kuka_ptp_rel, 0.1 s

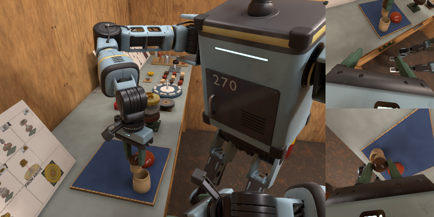R joints 110 32 -111 107 -91 71 -118, 431 -132 139, 0 0 -100, 23 -97 0, 43. L joints 71 45 -66 98 105 -64 -58, 456 111 153, -9 -71 -70, -99 13 0, 95. Torso joints 488. Base. Camera 755 336 638, -60 -63 -49, -73 68 1

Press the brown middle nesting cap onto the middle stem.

R: PTP_REL {A1 0.02, A2 -0.28, A3 0.13, A4 0.01, A5 0.06, A6 0.11, A7 0.28}
R: GRIP(32.6)
